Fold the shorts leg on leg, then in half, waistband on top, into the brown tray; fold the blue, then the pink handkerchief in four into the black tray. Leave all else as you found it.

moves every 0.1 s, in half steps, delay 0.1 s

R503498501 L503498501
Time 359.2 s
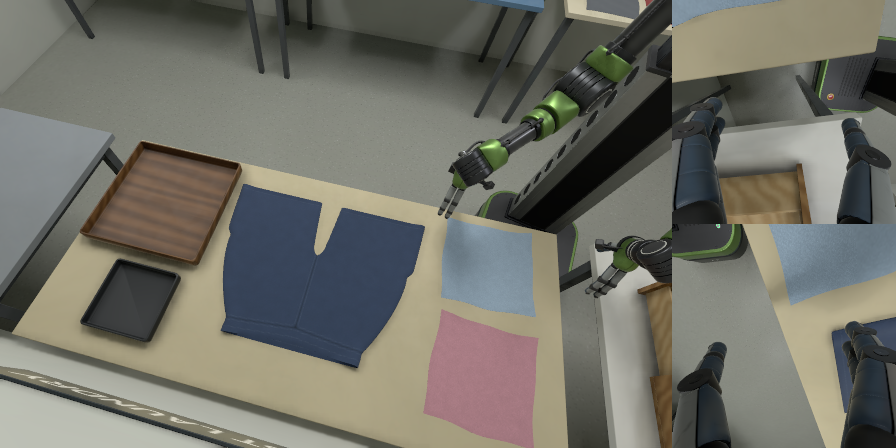C562 R601729398500600500453500411126t500425646i512574647m488574647e663649427 L696729336500600500547500588126t500575645i512426647m488426647e754643367

B501498499
B502493497
R501498502 B504486494
B506479491
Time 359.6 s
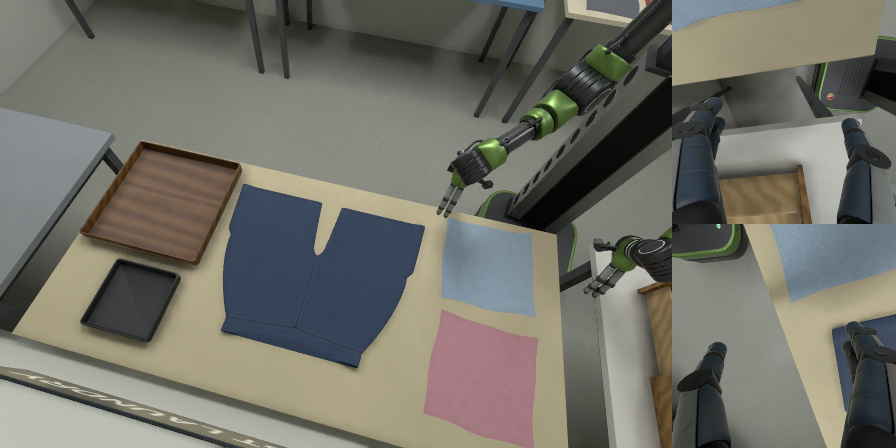C562 R599729399500600500453500412126t500425646i512574647m488574647e662649427 L694729336500600500548500588126t500575645i512426647m488426647e752643367

B507472488
B509465486
B511459483
B512454481
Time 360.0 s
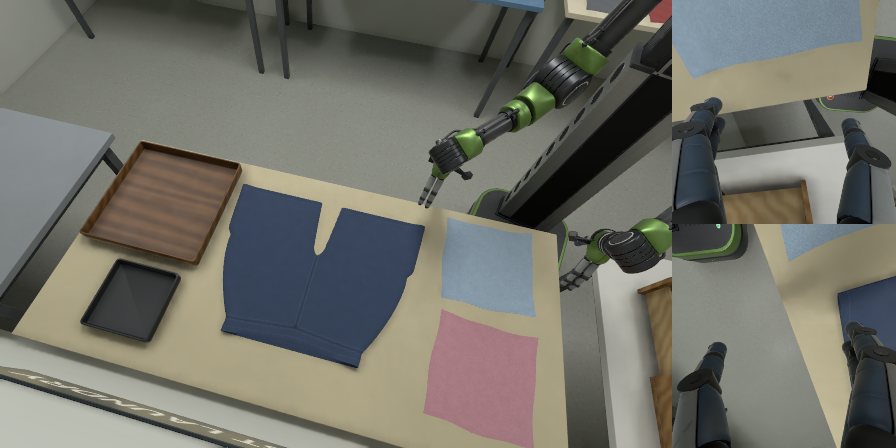C562 R585729408500600500450500414126t500425646i512574647m488574647e650649433 L677729342500600500551500586126t500575645i512426647m488426647e739643370

B513450479
B514445477
B515442475
B515439474
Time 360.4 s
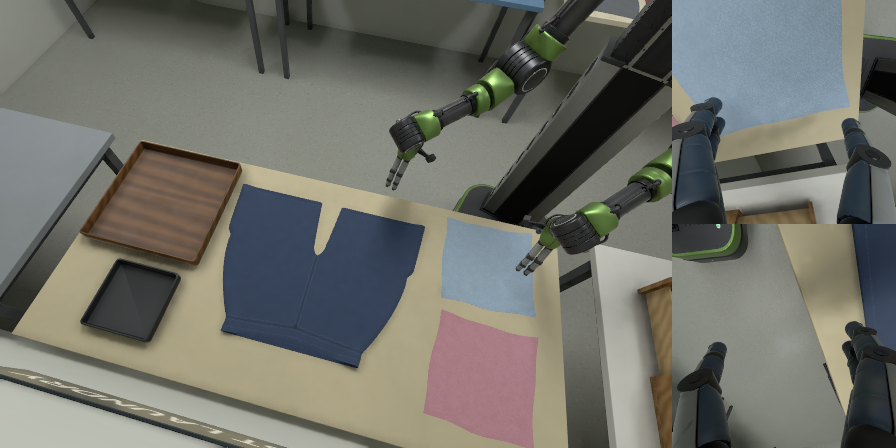C562 R561729425500600500444500417126t500425646i512574647m488574647e628649445 L648729353500600500556500583126t500575645i512426647m488426647e713643377

B516438473
B516437473
B516437473
B516437474
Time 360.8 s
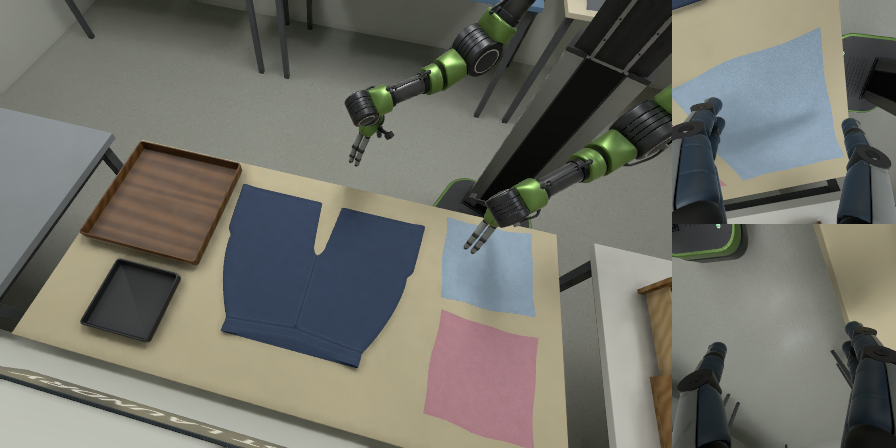C562 R533729448500600500438500422126t500425646i512574647m488574647e603649462 L614729369500600500563500578126t500575645i512426647m488426647e682643388

B516439475
B515441475
B514444476
B513448478
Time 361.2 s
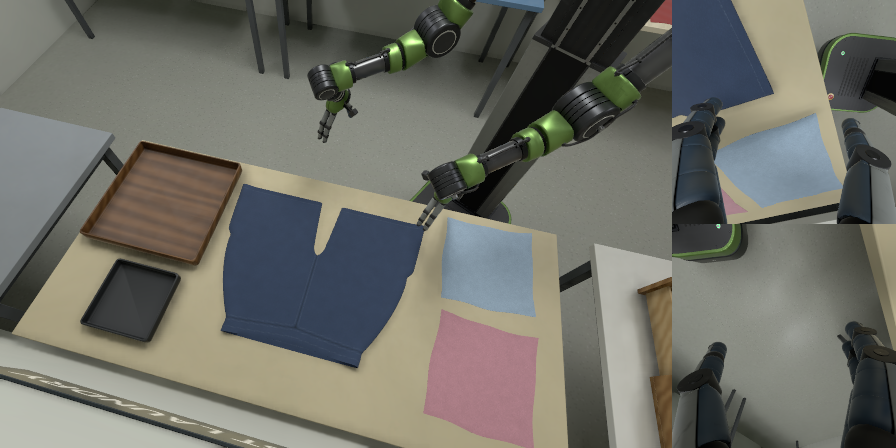C562 R508729472500600500432500427126t500425646i512574647m488574647e579649481 L583729387500600500568500573126t500575645i512426647m488426647e652643401

B512453480
B511459482
B510464485
B508470488
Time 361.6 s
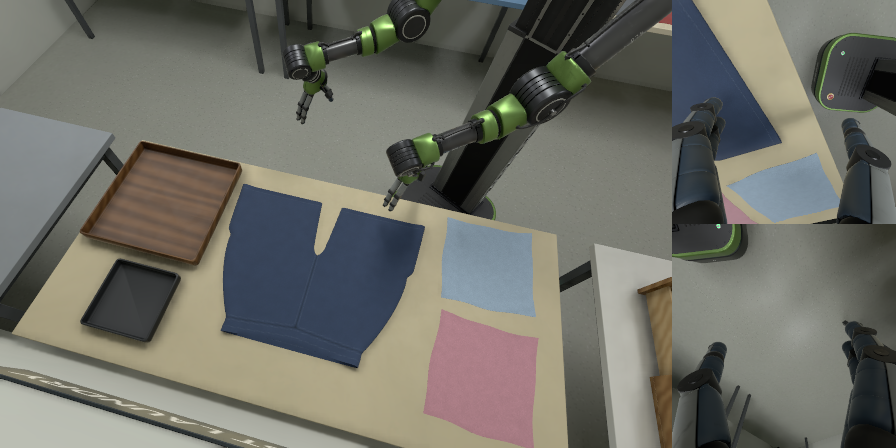C562 R491730491500600500428500431126t500425646i512574647m488574647e561649497 L561729403501600500573500569126t500575645i512426647m488426647e629643412

B506477490
B504485493
B502491496
hold
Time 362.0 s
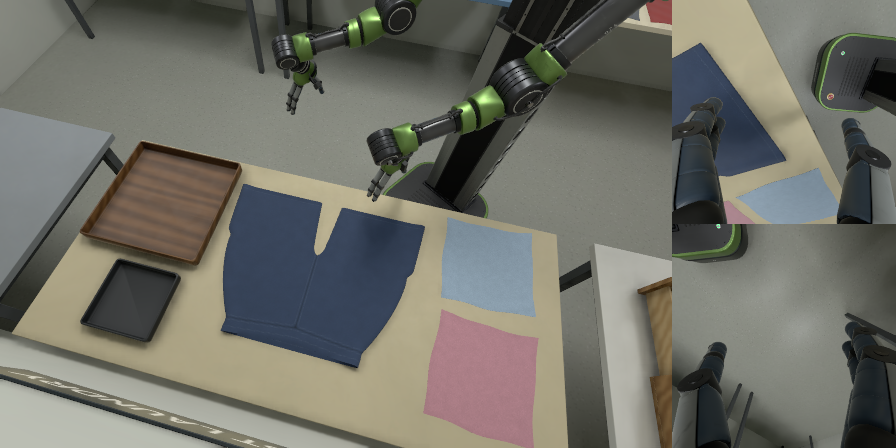C562 R483730500500600500426500433126t500425646i512574647m488574647e552649506 L551729410501600500574500567126t500575645i512426647m488426647e618643419

hold
hold
hold
hold
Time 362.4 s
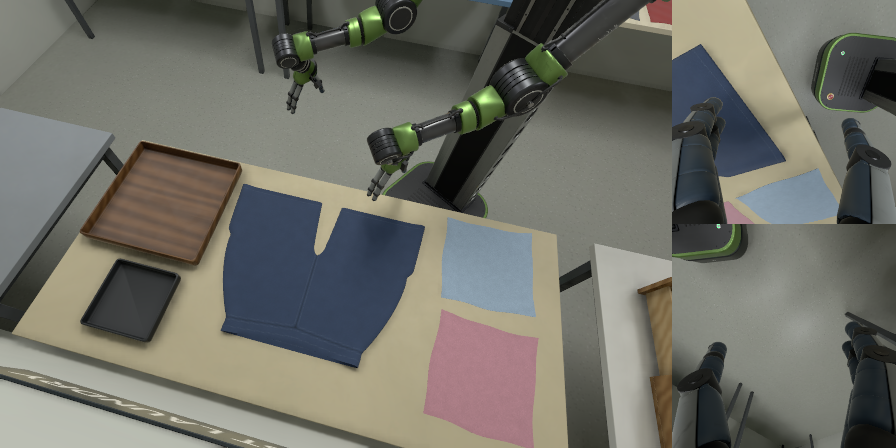C562 R484729500500600500426500433126t500425646i512574647m488574647e552649506 L552729410500600500574500567126t500575645i512426647m488426647e617643419

hold
B503499500
L504498499 B507497500
B513494500
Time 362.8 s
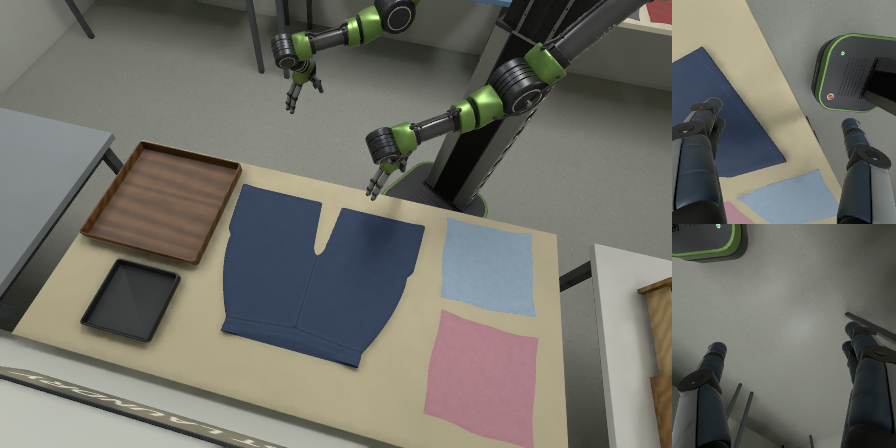C562 R483729501500600500426500433126t500425646i512574647m488574647e551649506 L550729410500600500574500567126t500575645i512426647m488426647e616643419

B519491500
B525489500
B530486500
B535484500
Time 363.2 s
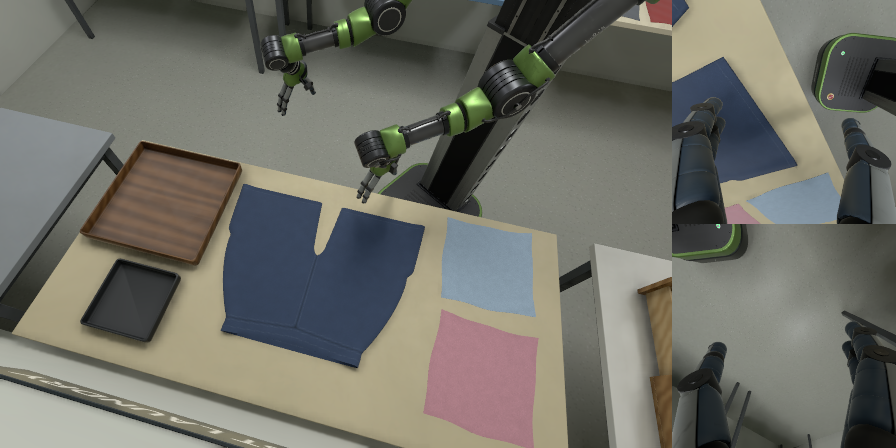C562 R474729497500600500426500433126t500425646i512574647m488574647e543649504 L541729407500600500574500567126t500575645i512426647m488426647e608643417

B540482501
B544481501
B547479500
B550477500
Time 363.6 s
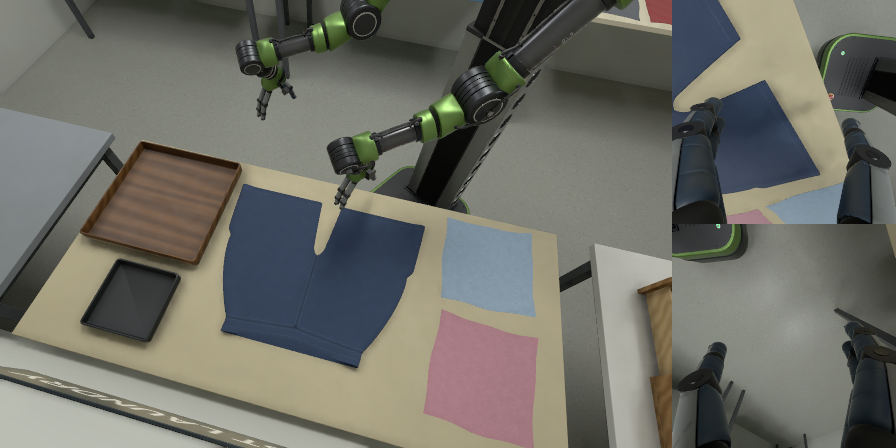C562 R455729491500600500426500433126t500425646i512574647m488574647e526649498 L523729401500600500574500567126t500575645i512426647m488426647e591643411

B553476500
B555475500
B556474500
B557474501
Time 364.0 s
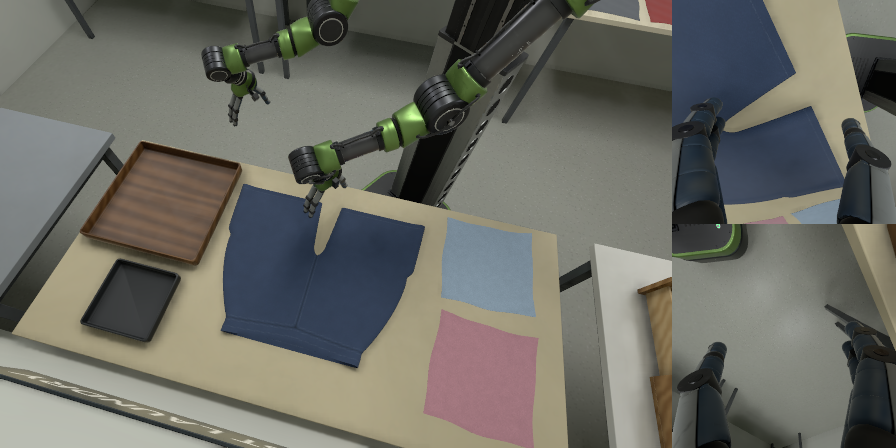C562 R431729484500600500426500433126t500425646i512574647m488574647e502649491 L499729393500600500574500567126t500575645i512426647m488426647e567643404

B558474501
B558474500
B556475500
B554476500
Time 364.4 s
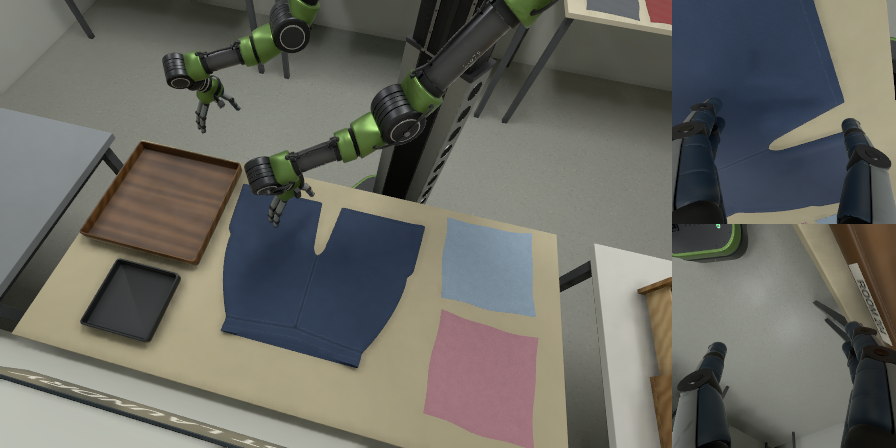C562 R405729475500600500426500433126t500425646i512574647m488574647e477649482 L473729385500600500574500567126t500575645i512426647m488426647e542643396

B553476500
B550477500
B546479500
B543481500
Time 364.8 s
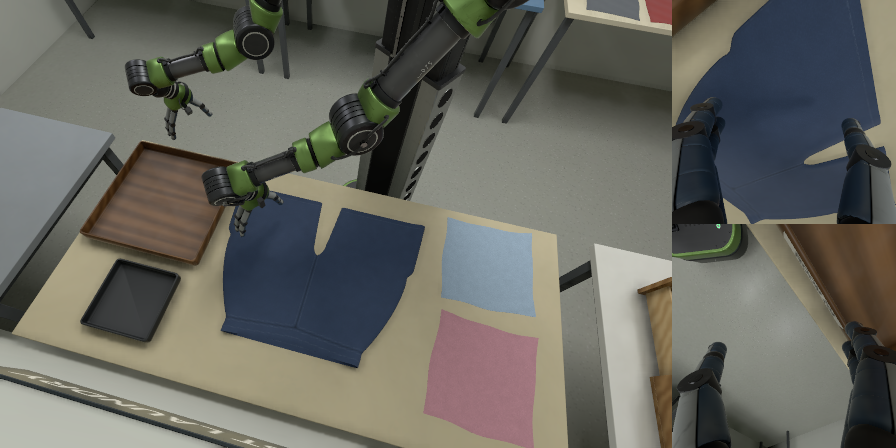C562 R382729468500600500426500433126t500425646i512574647m488574647e453649475 L450729377500600500574500567126t500575645i512426647m488426647e518643388

B539482501
B534484501
B529487500
B524490500
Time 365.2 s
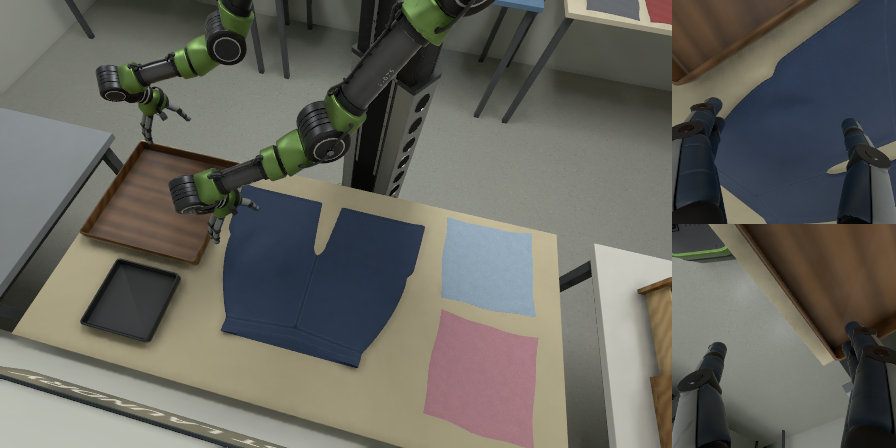C562 R365730462500600500426500432126t500425646i512574647m488574647e435649469 L433729372501600500574500567126t500575645i512426647m488426647e501644382

B518492500
B512494500
B507497500
hold
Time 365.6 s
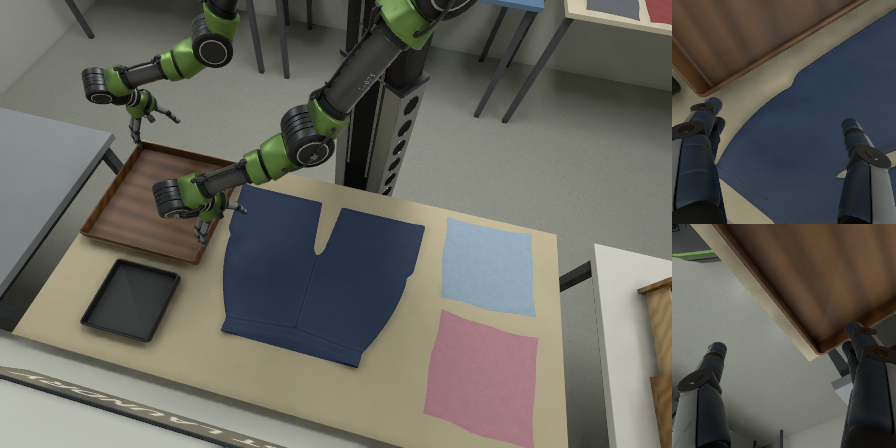C562 R358729460500600500426500432126t500425646i512574647m488574647e427649466 L426729369501600500574500567126t500575645i512426647m488426647e492644380

hold
hold
hold
hold
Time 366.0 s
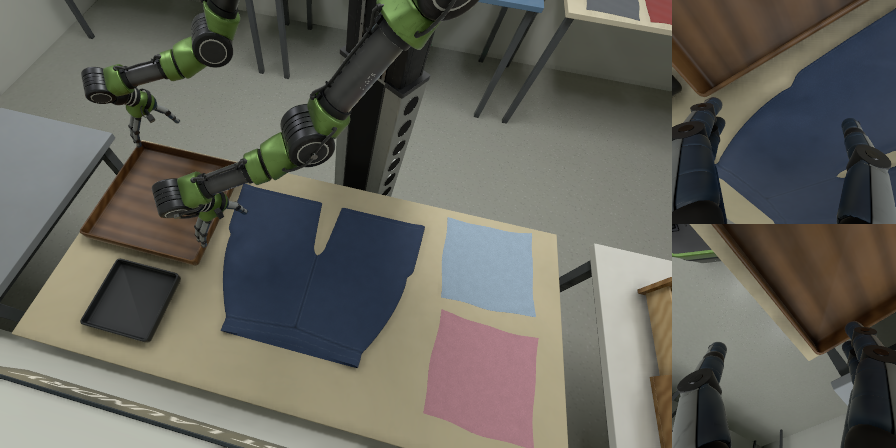C562 R358729460500600500426500432126t500425646i512574647m488574647e426649466 L426729369500600500574500567126t500575645i512426647m488426647e492643379

hold
hold
hold
hold
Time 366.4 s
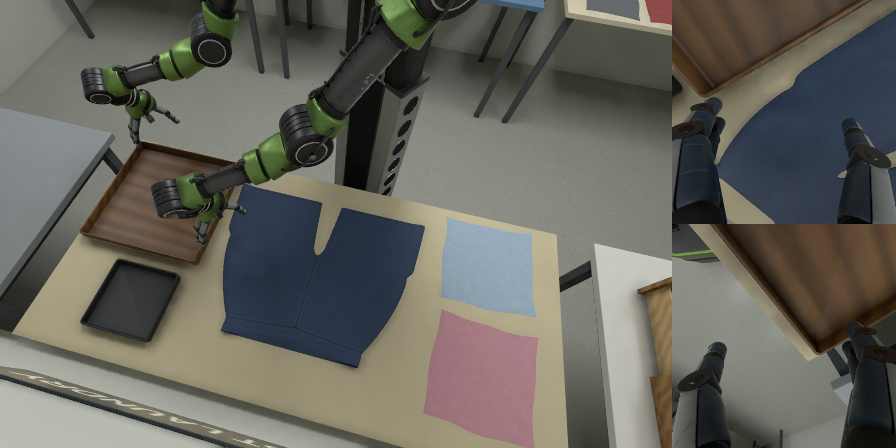C562 R358729460500600500426500432126t500425646i512574647m488574647e426649466 L426729369500600500574500567126t500575645i512426647m488426647e491643379

R509498496497502507500t500504500i500496500m500496500 L505498497497496507500t500496500i500504500m500504500
R514498493497504514500t500512500i500488500m500488500 L506498491494492513500t500488500i500512500m500512500
R526498488494506520500 L507498486492486517500t500488500i500512500m500512500
R532496484494510523500t500511499i500490499m500490499 L508496480492482520500t500489500i500511500m500511500
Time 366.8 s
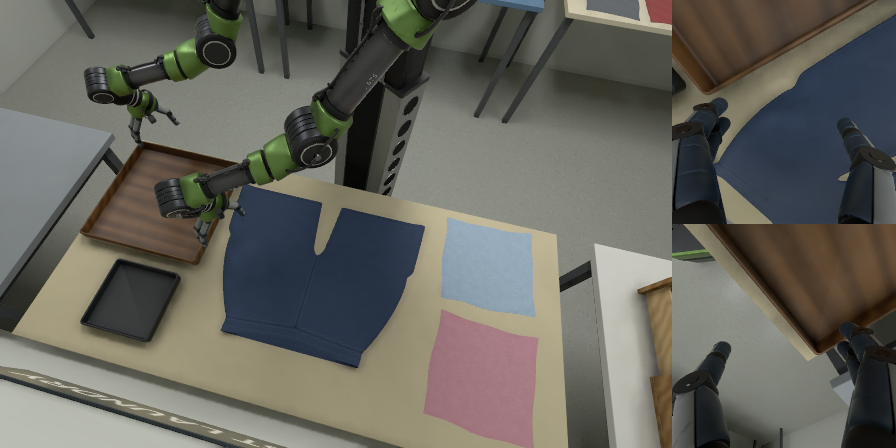C562 R359729459496600499425496433115t500433646i512565647m488565647e428650466 L426729368497600498572504569115t500567646i512435647m488435647e494645380

R542496477492512527500t500511499i500489499m500489499 L508496473490476518500t500489500i500511500m500511500
R547496474490516528500t500511500i500489500m500489500 L510496467490470518500t500489500i500511500m500511500
R554496469489518527500t500512500i500488500m500488500 L510498460492464517500t500489500i500511500m500511500
R559496466488520525500t500513500i500487500m500487500 L510498457492460517500t500489500i500511500m500511500
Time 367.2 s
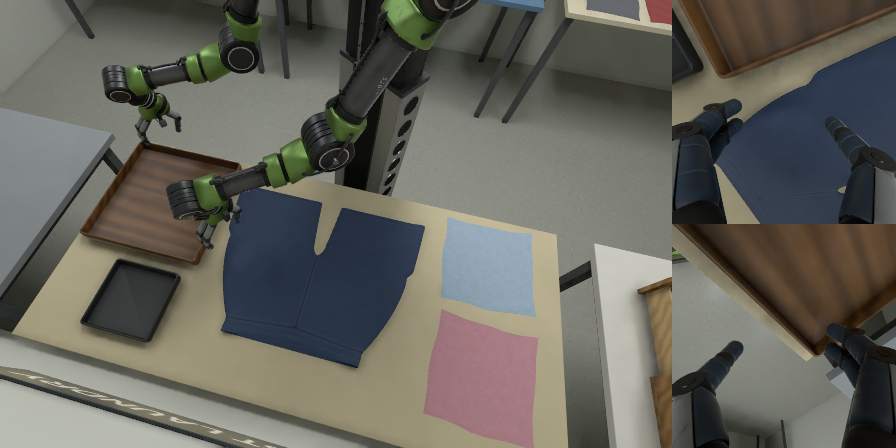C562 R365729455481598495422482439089t500447645i512552646m488552646e442656468 L427729364487599492561514578088t500553646i512448647m488448647e502650381

R562496464485522522500t500512500i500488500m500488500 L511498455493458514500t500489500i500511500m500511500
R564496463486522519500t500512500i500488500m500488500 L509498456494456513500t500489500i500511500m500511500
R564496463485522514500t500512500i500488500m500488500 L511498455495456511500t500489500i500512500m500512500
R562496464486522512500t500503500i500498500m500498500 L509498456497456509500t500489500i500512500m500512500
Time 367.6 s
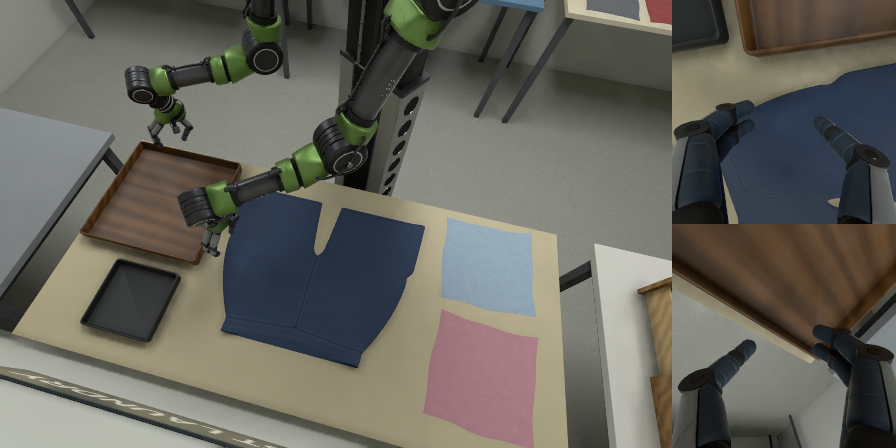C562 R374729449469595491419468451059t500462645i512537647m488537647e457659472 L428728357482597485540522589062t500540646i512461647m488461647e509653380

R562498464485522510500t500512498i500491499m500491499 L510500453498454508500t500492498i500506499m500506499
R562500464486522507500t500502500i500498500m500498500 L508500454499454510500t500497500i500503500m500503500
R561500462486522504500t500512498i500491499m500491499 L508500454500454507500t500494499i500505499m500505499
R561500462487522502500t500499501i500498501m500498501 L508500454500454507500t500486497i500511498m500511498
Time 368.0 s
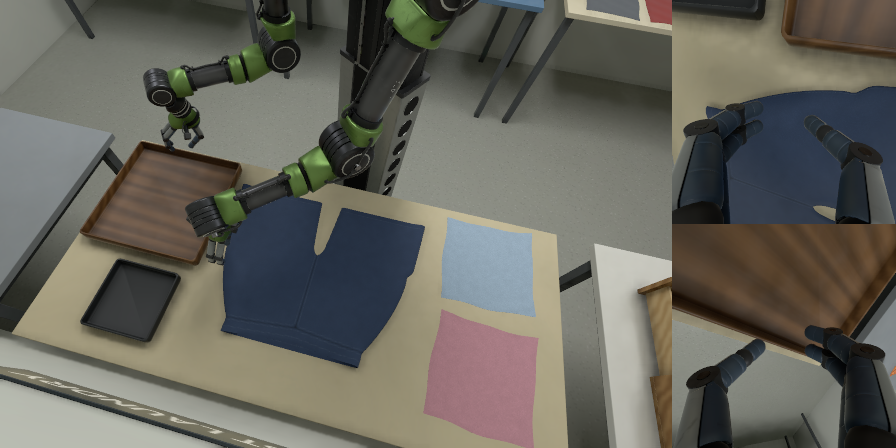C562 R384728443462592489415461464044t500470645i512531646m488531646e468660475 L429729349482596479514524596045t500531645i512469647m488469647e513654380

R561500462487522499500t500506499i500495499m500495499 L508500454502454506500t500496499i500503499m500503499
R561502462486522497500t500496501i500501500m500501500 L508502454504454507500t500504501i500497501m500497501
R561502462488522496500 L508502454504454507500t500508502
R560502463488522493500 L508502454506454506500
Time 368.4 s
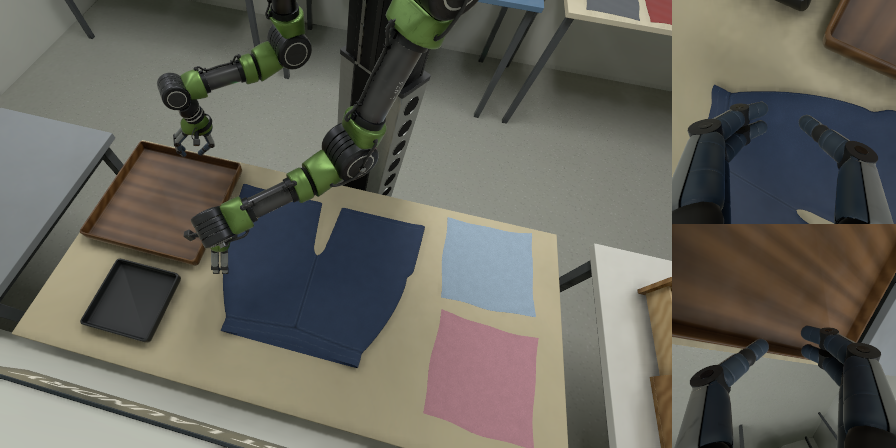C562 R393729437461591487411459478037t500473645i512527646m488527646e475660478 L430729341485596476488522597037t500527645i512473646m488473646e515654378

R561502465490520492500 L508502454505454504500
R560502463491520489500 L508502454508454504500
R560504463492520488500 L507504452508454504500
R560506463493520486500 L508504454508454504500
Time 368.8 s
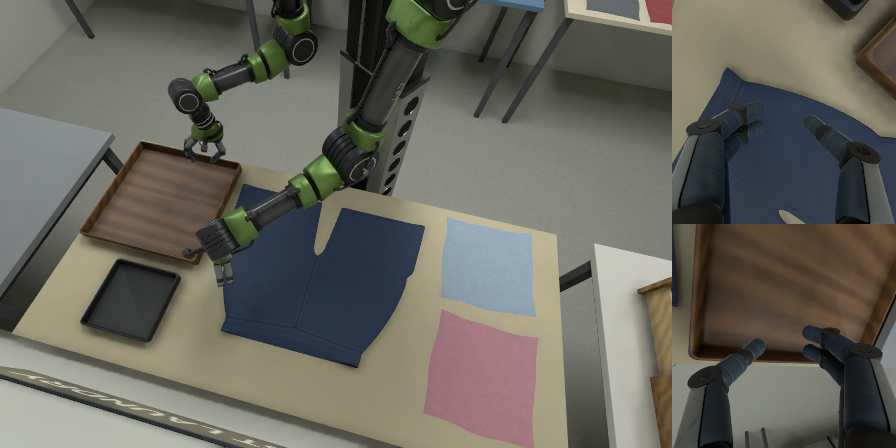C562 R403729431463592487408462491041t500470645i512528646m488528646e479659482 L431730333489597476463518591042t500530645i512471647m488471647e515654376

R560506463495520484500 L507506452509454503500
R560506463496518483500 L507504452509454503500
R558506461498518482500 L507506452511452502500
R558506461497518481500 L508506454511452502500
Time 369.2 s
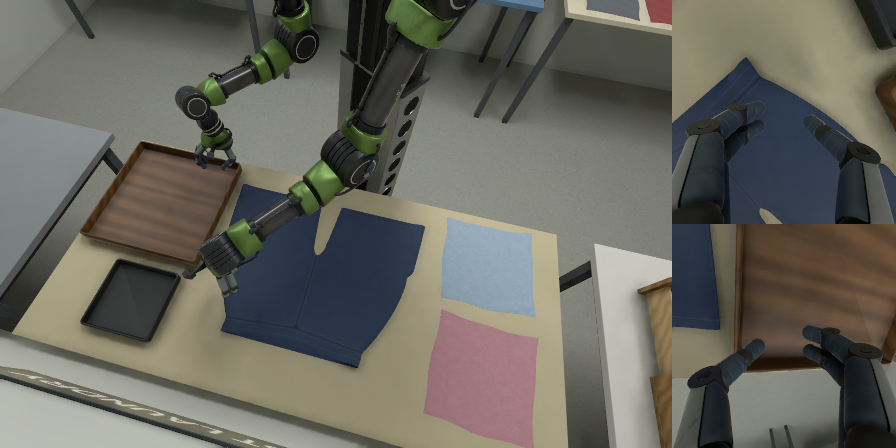C562 R412730425470595489405470503041t500470645i512528646m488528646e480659484 L432731326493598479440513579042t500530645i512471647m488471647e515653373

R558508461498518479500 L508508454514452503500
R558508461500518478500 L507506452514454503500
R558508461502518477500 L509506451514454503500
R557508463503516476500 L508506454516454502500
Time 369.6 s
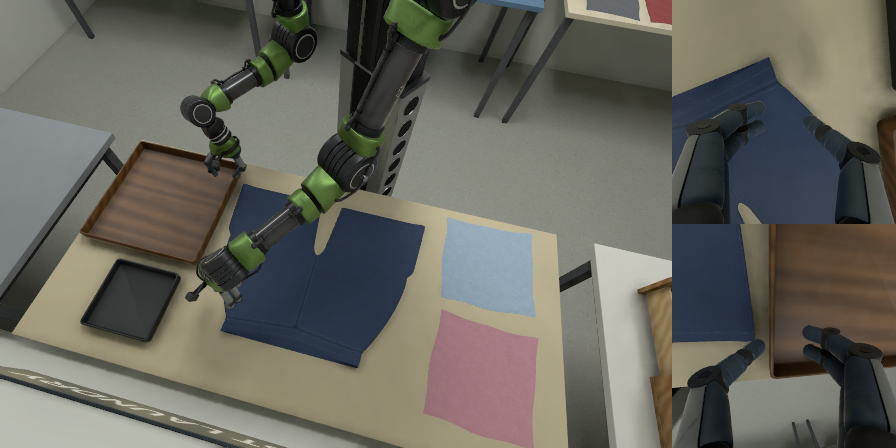C562 R422732418479597491403481513041t500470645i512528646m488528646e478659484 L433732318497599486421506561042t500530645i512471647m488471647e513652369

R553508465506516477500 L508506454516456502500
R550506467507514478500 L507506460514458500500
R545506473508512480500 L507506464513464501500
R537504476505510482500 L505504471512470500500
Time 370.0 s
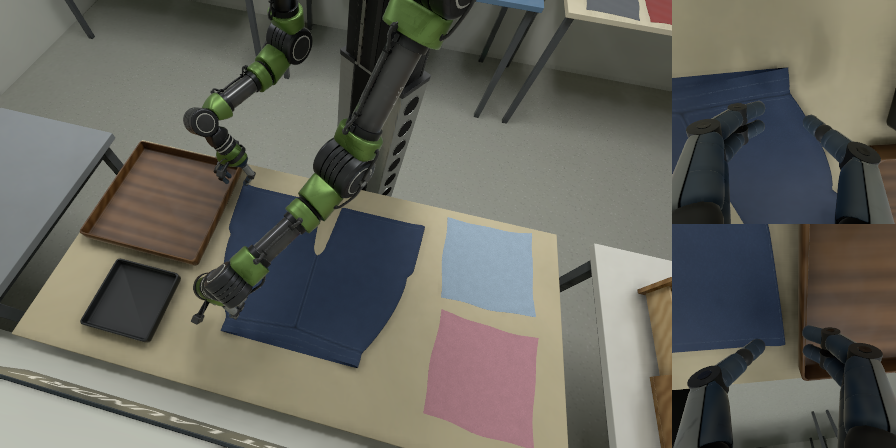C562 R431733413491600496403492521041t500470645i512528646m488528646e475659482 L434733311499600494408502540042t500530645i512471647m488471647e511649364

R529504483505508485500 L503502476510476501500
R523502487505506489500 L503500483507482500500
R514502493503504493500 L503500491
L502498496502494499500
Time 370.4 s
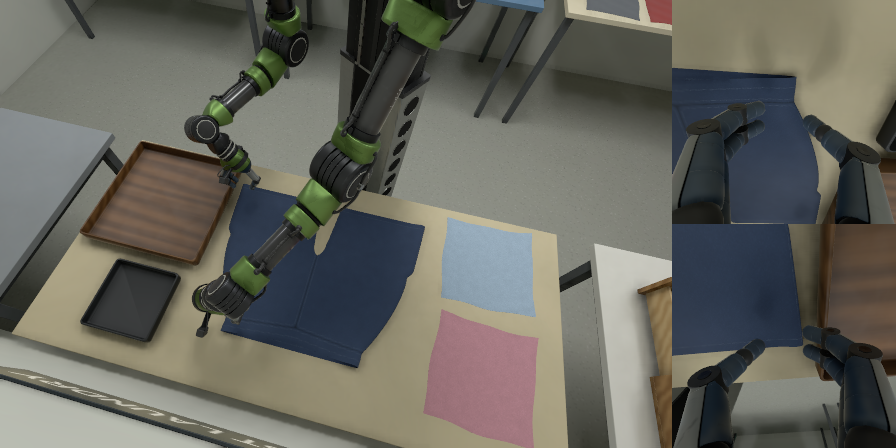C562 R435734410499600500403499525041t500470645i512528646m488528646e473660480 L435734307499600500404500527042t500530645i512471647m488471647e509647360

hold
hold
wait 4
L504498502
hold
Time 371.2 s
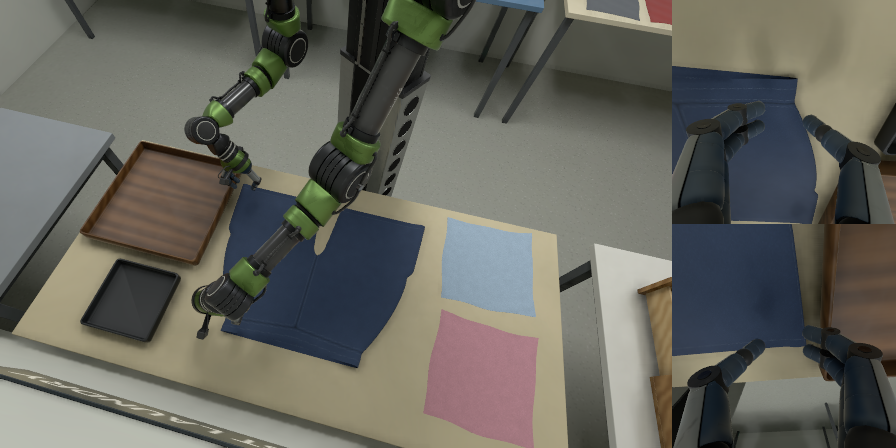C562 R436734409500600500403500526041t500470645i512528646m488528646e472660479 L435734306500600500403500526042t500530645i512471647m488471647e509647359

hold
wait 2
R501504502 L501502502
R501516502e499518498 L501514502e499516498
R501532502e499534498 L501532502e499534498
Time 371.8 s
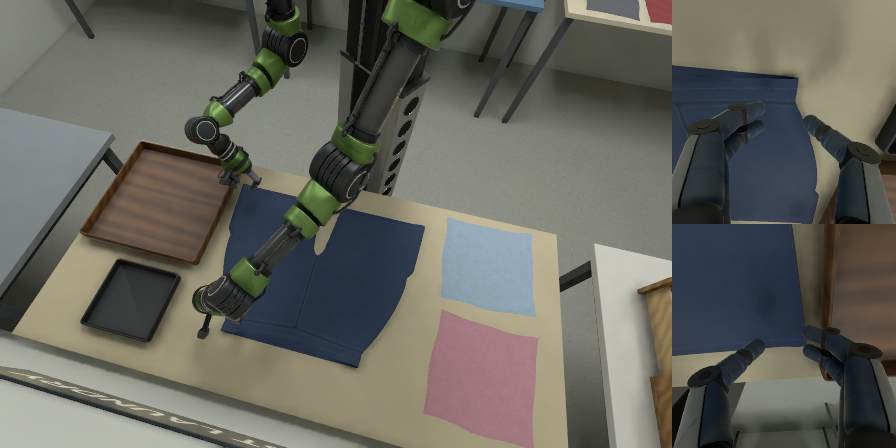C562 R436734409500600500403500526041t500470645i512528646m488528646e472660479 L435734307500600500403500526042t500530645i512471647m488471647e509647359

R501544502e500548500 L501544502e499548498
R501542502e500546500 L501542502e499546498
R501530502e499532498 L501528502e499532498
hold
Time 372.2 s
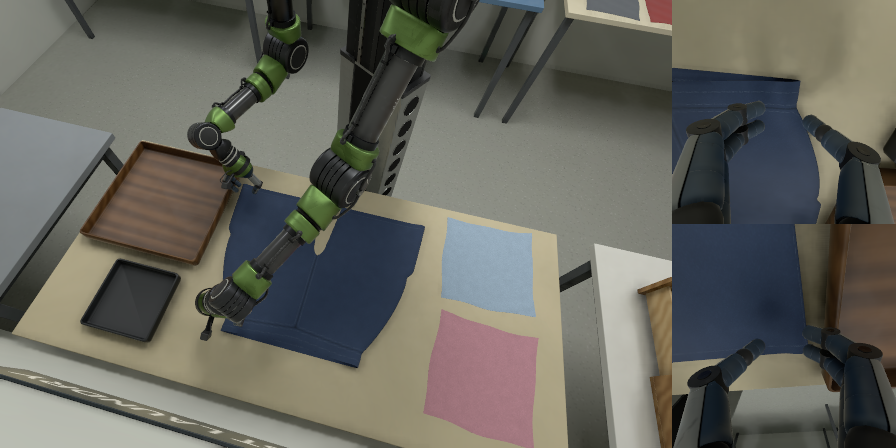C562 R436741409500600500403500526041t500470645i512528646m488528646e472666479 L435740307500600500403500526042t500530645i512471647m488471647e509653359

hold
hold
R503512501 L503512501
R503524501 L502524499
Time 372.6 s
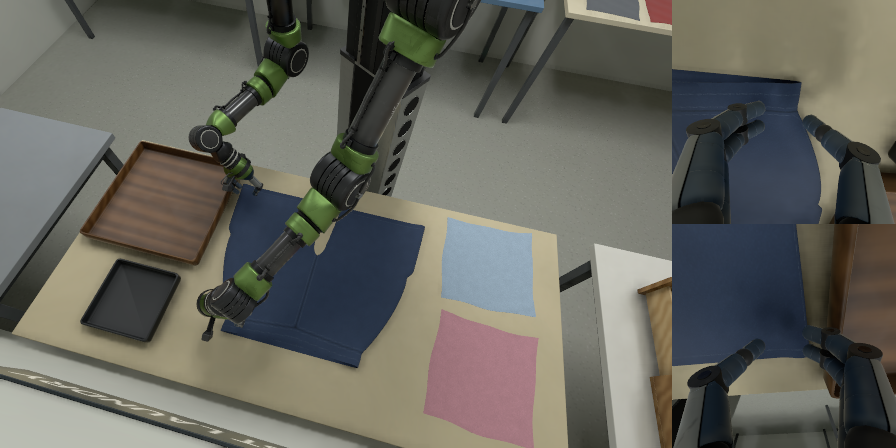C562 R436742409500600500403500526041t500470645i512528646m488528646e472668480 L435742307500600500403500526042t500530645i512471647m488471647e509655359

R503534501 L502534499
R500534500 L502534499
R501524502 L503524501
R501512502
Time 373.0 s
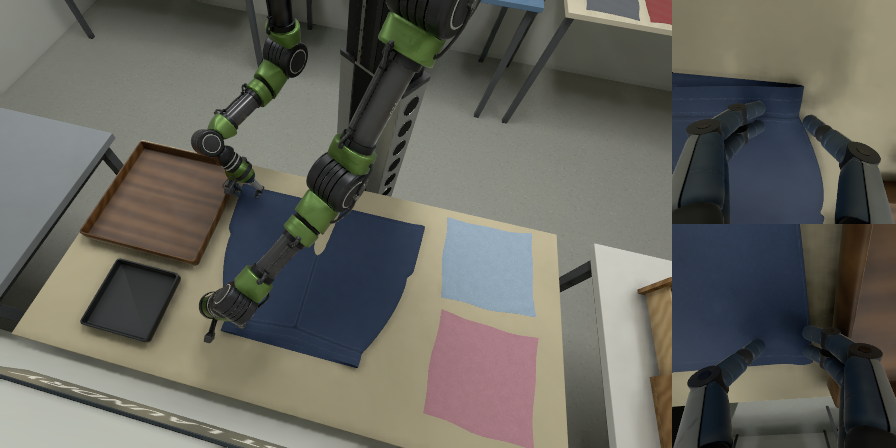C562 R436747409500600500403500526041t500470645i512528646m488528646e472668479 L435747306500600500403500526042t500530645i512471647m488471647e507653357

hold
hold
hold
R500500500 L501500502
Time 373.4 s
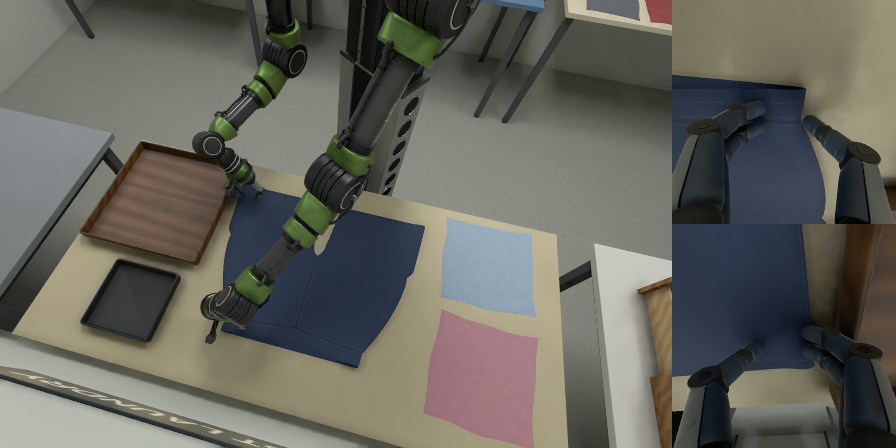C562 R436749409500600500403500526041t500470645i512528646m488528646e471668478 L436749306500600500403500526042t500530645i512471647m488471647e507653356

R500504500 L501502502
L501504502
R501506502 L501504502
R501506502 L501506502
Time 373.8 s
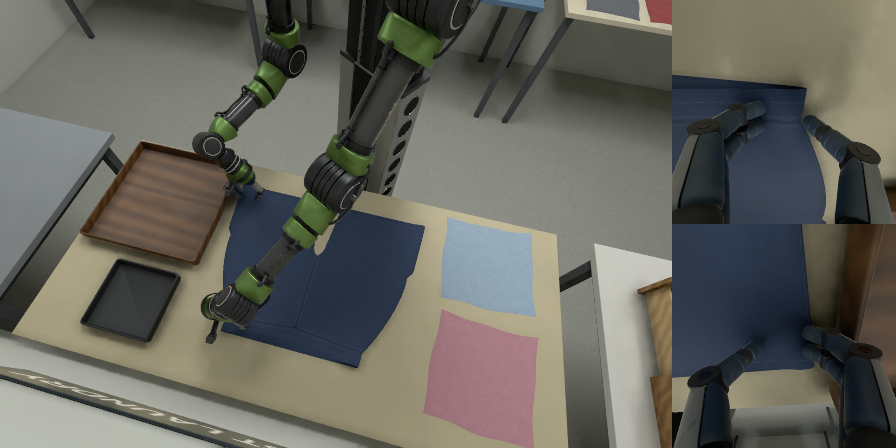C562 R436749409500600500403500526041t500470645i512528646m488528646e471668478 L436749306500600500403500526042t500530645i512471647m488471647e506652356

R503506501 L501506502
R503506501
R501506502
R500506500 L503504501
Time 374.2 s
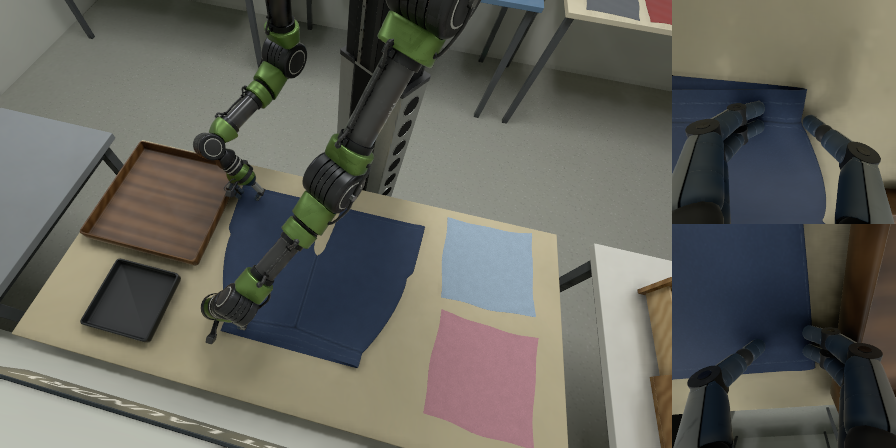C562 R436750409500600500403500526041t500470645i512528646m488528646e471668478 L435750306500600500403500526042t500530645i512471647m488471647e505651355

hold
Ri500501501m500501501 Lm500501500
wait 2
R503506501t500504500i500496500m500496500 Lt500495500i500505500m500505500
R504504499i500495500m500495500 L506504501
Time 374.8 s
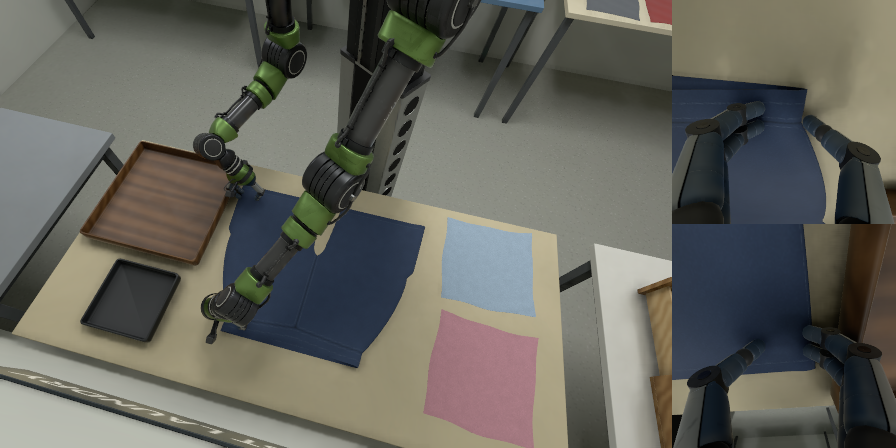C562 R436750409500600500403500526041t500470645i512528646m488528646e471668478 L436750306500600500403500526042t500530645i512471646m488471646e505651355

R507504500t500504500 L507504500t500495500
R509504499t500504500i500495500m500495500 L509504499t500495500i500505500m500505500
R512504500t500504500i500495500m500495500 L509502499t500495500i500505500m500505500
R512504500t500504500i500495500 L510502501t500495500m500505500
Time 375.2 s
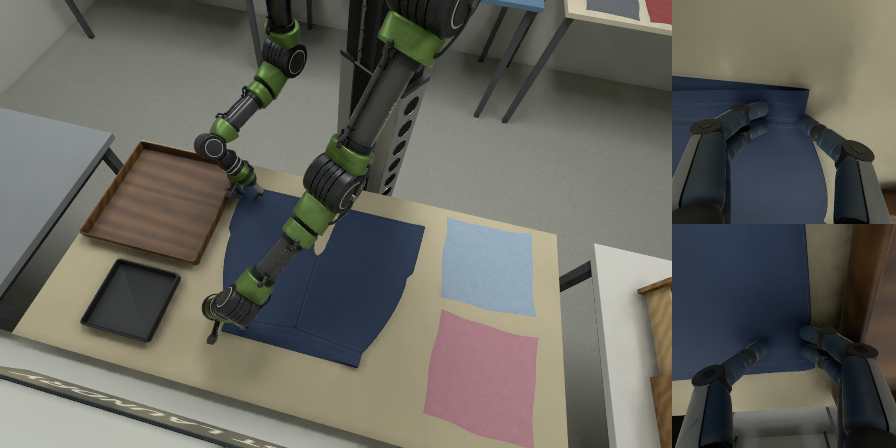C562 R437750409499600500403499526034t500475645i512525647m488526647e471668478 L436750306501600500403501526031t500523645i512475646m488475646e506652355

R512504500t500504500i500495500m500495500 L509504499t500495500i500504500m500505500
R510504501t500504500i500495500m500495500 L509504499t500495500i500504500m500505500
R510506501t500504500i500495500m500495500 L509502499t500495500i500504500
R512506500t500504500i500495500m500495500 L509502499t500495500i500504501m500504501
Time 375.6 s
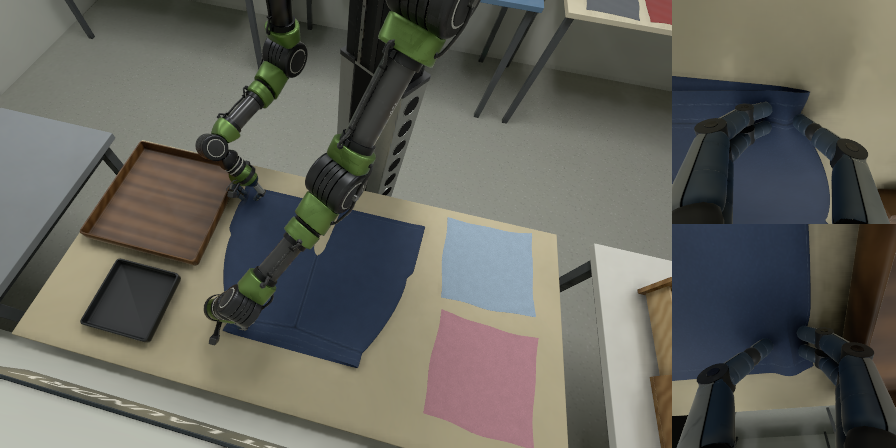C562 R438750409499600500403499526026t500480645i512522647m488523647e471668478 L438750306500600500403500526021t500518646i512479646m488479646e507652356

R512504500t500505500i500494500m500495500 L509504499t500494500i500504501m500504501
R512504500t500505500i500499500m500494500 L509504499t500494499i500504500m500505500
R512506500t500505500 L510504501t500494500i500505500m500506500
R512506500t500505500m500494499 L512504500t500494500i500505500m500506500
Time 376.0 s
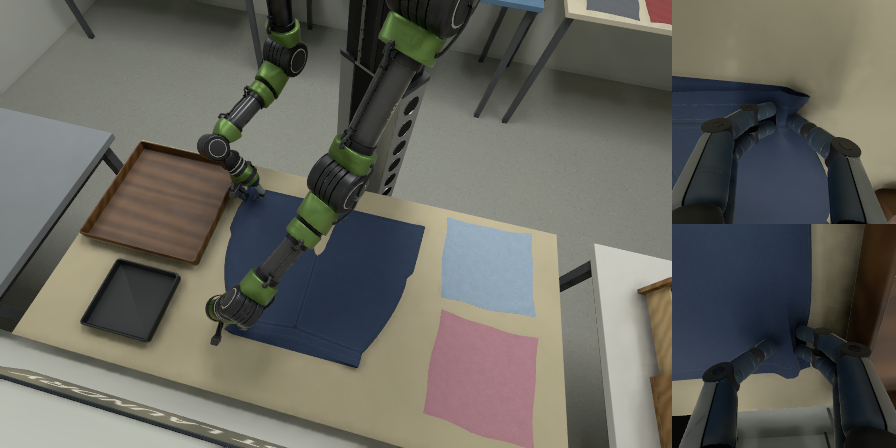C562 R439750408499600500403499526020t500484645i512522647m488520647e471668479 L439750305500600500403500526011t500512646i512484646m488484647e508653356

R510506501t500505500m500498499 Lt500494500i500505500m500505500
Rt500505500 Lt500495499i500505500m500506500
R507504503t500505500 Lt500498499i500505500m500506500
Rt500506500i500498499 Li500506499m500502499
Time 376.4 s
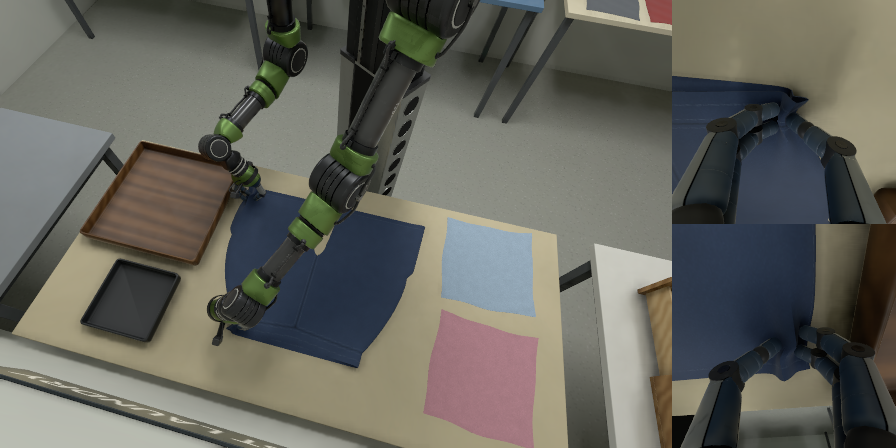C562 R440750408499600500403499526016t500489646i512525647m488518647e472668479 L439750305500600500403500526007t500511647i512487647m488487648e509653356

R504506502t500506499 Li500507499
R502506503t500502499 L503504501
Rt500511494i500489497m500491497 Lt500486494i500508497m500510497
Rt500520489i500481494m500483494 Lt500476487i500516492m500517493
Rt500525484i500476491m500478491 Lt500469481i500522488m500523489
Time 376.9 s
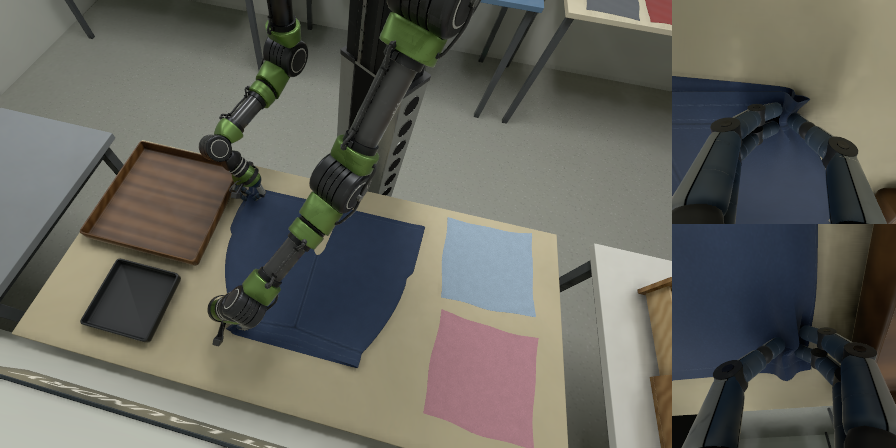C562 R441750408499600500403500526010t500494645i512524647m488518646e472668479 L440750305500600500403500526005t500511647i512490647m488488647e509654357

Rt500520487i500482493 Lt500472483
Li500519490
Lt500477486
R502502503
R502494503 L504498502
